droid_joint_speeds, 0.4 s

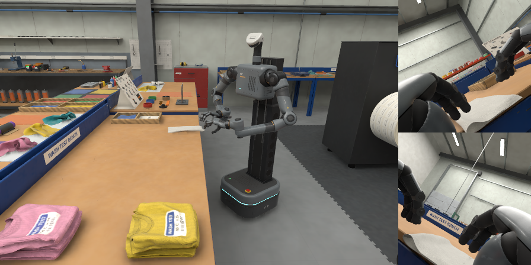R joints 1 50 -66 114 -76 -67 120, 437 -103 27, 76 8 -64, 65 -10 76, 52, tips 17 13 123, 27 81 125, 6 81 124, -16 81 121. L joints -2 33 -33 99 -64 21 95, 482 13 20, 33 -61 -73, -53 52 -67, 51, tips 17 -13 124, 27 -80 125, 6 -81 124, -16 -81 121. Torso joints 649. Base. Camera 1475 1349 606, -52 -78 -35, -83 56 1

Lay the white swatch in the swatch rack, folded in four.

[0.06, -0.33, -0.09, -0.41, -0.17, -0.22, 0.12, 0.46, 0.000, 0.000, 0.000, 0.000, 0.000, 0.000, 0.000, 0.000, 0.000, 0.000, 0.000, 0.000, -0.22, -0.68, 0.27, -0.40, 0.32, 0.43, -0.97, 0.47, 0.000, 0.000, 0.000, 0.000, 0.000, 0.000, 0.000, 0.000, 0.000, 0.000, 0.000, 0.000, 0.002, 0.000, 0.000, 0.000]
